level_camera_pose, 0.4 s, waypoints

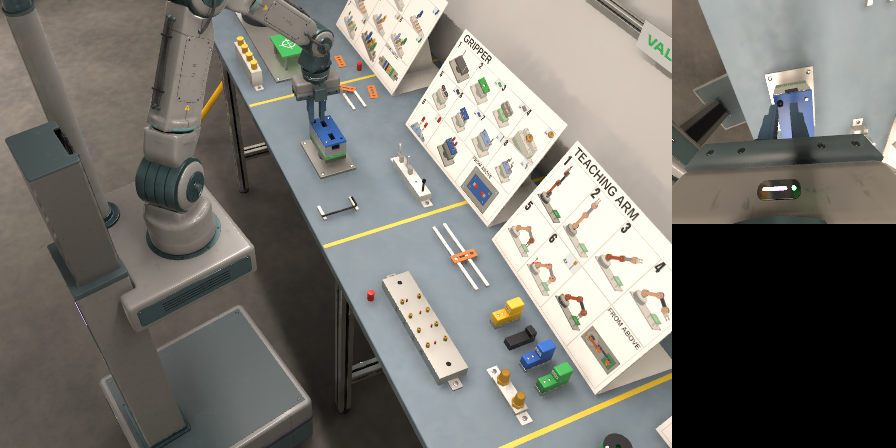R -49 1046 1328, 0 100 1, 95 0 31, 16. Base. Camera 1160, 0 74 67, 100 0 0
R488761582500600501595500531016 B500500500

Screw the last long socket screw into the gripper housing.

R506760570500600501565499576022
